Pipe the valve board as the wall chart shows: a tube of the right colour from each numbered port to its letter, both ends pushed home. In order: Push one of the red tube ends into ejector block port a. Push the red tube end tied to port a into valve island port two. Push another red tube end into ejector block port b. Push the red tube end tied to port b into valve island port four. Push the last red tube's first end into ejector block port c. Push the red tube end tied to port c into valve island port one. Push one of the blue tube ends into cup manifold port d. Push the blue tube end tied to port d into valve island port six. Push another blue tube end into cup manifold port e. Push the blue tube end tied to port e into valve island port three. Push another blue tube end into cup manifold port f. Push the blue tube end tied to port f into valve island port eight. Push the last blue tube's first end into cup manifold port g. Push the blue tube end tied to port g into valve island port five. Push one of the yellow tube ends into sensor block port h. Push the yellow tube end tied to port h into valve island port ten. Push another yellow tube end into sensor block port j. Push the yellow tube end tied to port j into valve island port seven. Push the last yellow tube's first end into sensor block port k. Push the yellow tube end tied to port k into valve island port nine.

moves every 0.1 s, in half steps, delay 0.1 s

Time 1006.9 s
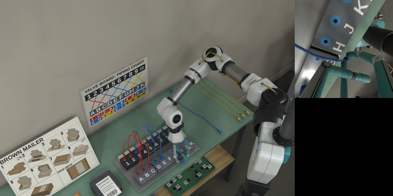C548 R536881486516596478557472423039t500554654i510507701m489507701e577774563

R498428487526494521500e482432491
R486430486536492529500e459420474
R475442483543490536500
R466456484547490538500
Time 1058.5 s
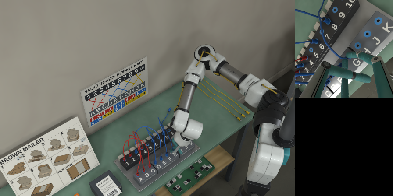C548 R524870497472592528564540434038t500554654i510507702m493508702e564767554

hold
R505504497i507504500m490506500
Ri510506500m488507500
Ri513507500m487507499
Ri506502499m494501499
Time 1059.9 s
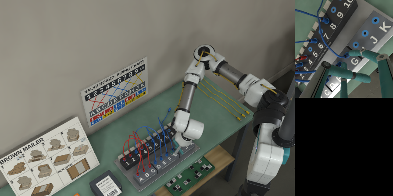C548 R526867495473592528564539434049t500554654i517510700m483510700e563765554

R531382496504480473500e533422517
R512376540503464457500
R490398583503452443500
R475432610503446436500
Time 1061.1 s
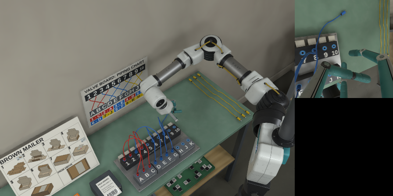C548 R526847533535586537592462500049t500554654i517510700m483510700e568755556

R489556606506442433500
R490564608505444435500
R493576605504446437500
R495586601505450442500
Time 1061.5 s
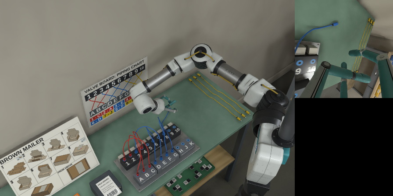C548 R525856555552565556562426528049t500554654i517510700m483510700e556765547

R500594587505458453500
R500596569504466466500
R500590548502478482500
R499580532501488490500
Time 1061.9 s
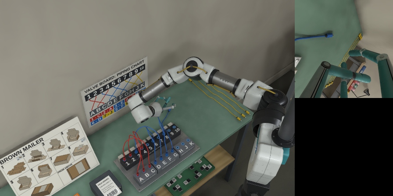C548 R524871571554549569532413537049t500554654i517510700m483510700e550778540

R501564519501494497500
R501550512
R502528506
R501512502
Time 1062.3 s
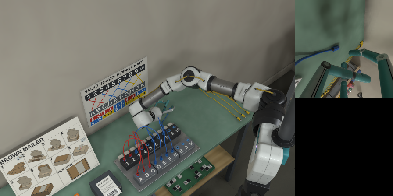C548 R524882575553547571528412538049t500554654i517510700m483510700e549786537

hold
hold
hold
R501504494
R499512491
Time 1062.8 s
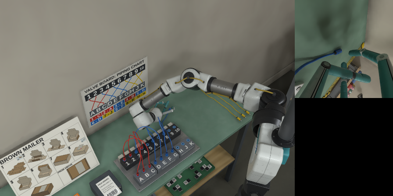C548 R524883575552547571528412538049t500554654i517510700m483510700e549786537

R497520488
R498524489500498500500
R501526494e501532490
R504524499e508532497
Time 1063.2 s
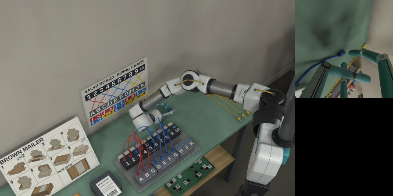C548 R523886574552547571528412538049t500554654i517510700m483510700e548789535

R505518504
R506512506
hold
hold
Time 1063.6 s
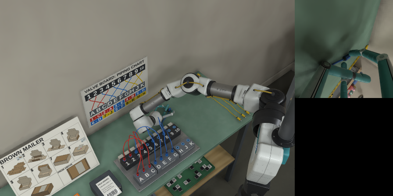C548 R524890575552547571528412538049t500554654i517510700m483510700e549793535

Rt500499501
hold
Rt500498502
Rt500497502
Rt500497502i495497500m505497501
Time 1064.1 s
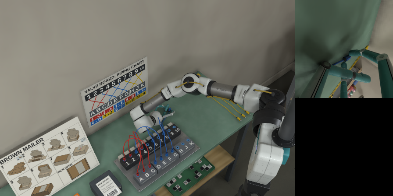C548 R524890575551548571528412539049t500553654i517510700m483510700e550793535

hold
Rt500499501i495497500m505497500
Ri494497500m506496499
Rt500501500m505497499
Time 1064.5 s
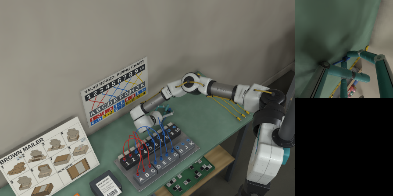C548 R524890575551548571528412539041t500553655i512507700m488507700e550792536

Ri493496499m507496499
Rt500502499i492495498m508496498
Ri491495497m509495497
Rt500500499i490494496m510494496
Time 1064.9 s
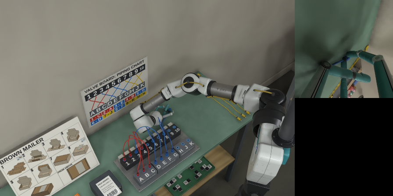C548 R524890575552547571528412538040t500554654i511506701m489506701e550793535

Rt500499500
Ri490495496m510495496
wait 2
R502482496498500501500i496499499m504499499
R501460497497502502500
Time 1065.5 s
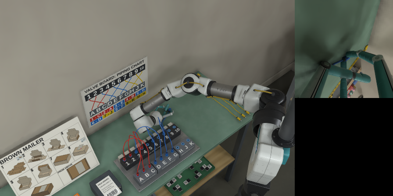C548 R524890575552547572528412538039t500554654i511505700m489506700e550793535

R502430499495502503500
R504408502493502504500
R514390503492498506500i496499499
R524380503490492507500
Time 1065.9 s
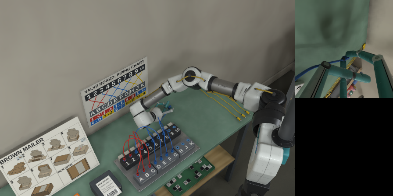C548 R524881575551550570529413540039t500553654i511505701m489505700e552785540

R539376501492482506500
R550378496493472504500
R559382485498462501500
R560384475502456499500
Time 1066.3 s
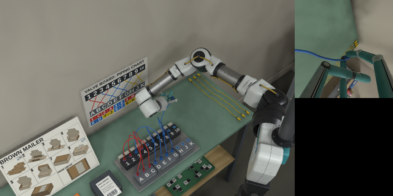C548 R528862576542555572529417547039t500553654i512505701m489505700e562766553

R555386464505456497500
R542386455505462497500
R523386448505470497500
R506386443503480498500
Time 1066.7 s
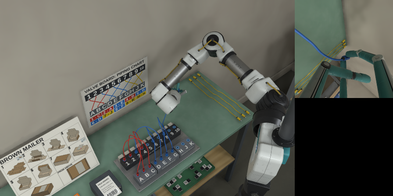C548 R536843572522555581516416552039t500553654i512505701m489505700e574750560

R492388438
R482390433502494499500e491434468
R476396427e476422449
R471400421502496499500e472416439
